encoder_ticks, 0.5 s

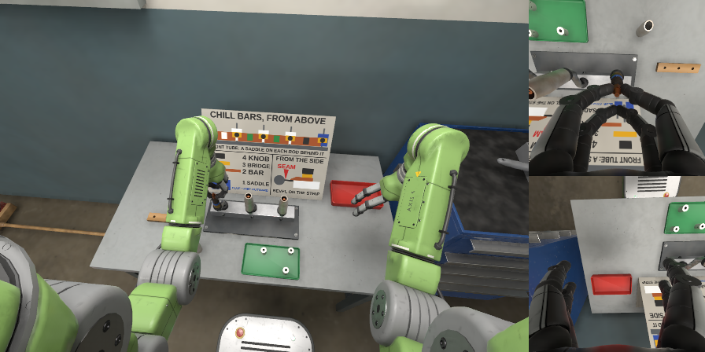R joints 15 -31 92 54 114 155 9, 439 -291 1042, 0 0 -100, 0 100 0, 126, tips 18 -74 147, 18 74 147, -18 74 147, -18 -74 147. L joints 0 -10 57 68 115 153 26, 493 199 980, 0 0 -100, -1 100 0, 6, tips 19 11 145, 18 -11 145, -18 -4 146, -18 4 146. Torso joints 803. Base. Head 5 55. Camera 104 7 1639, 57 5 -82, 9 -100 0
2215,1696,3095,2667,3343,3812,2152,126,18,-74,147,18,74,147,-18,74,147,-18,-74,147,2048,1934,2696,2822,3362,3790,2342,6,19,11,145,18,-11,145,-18,-4,146,-18,4,146,803,0,0,2048,2105,2674

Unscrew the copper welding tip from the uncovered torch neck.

2215,1698,3094,2666,3343,3812,2152,126,18,-74,147,18,74,147,-18,74,147,-18,-74,147,2057,1961,2651,2855,3318,3839,2537,0,19,-18,127,19,30,115,-18,39,109,-18,-39,109,804,0,0,2048,2106,2674
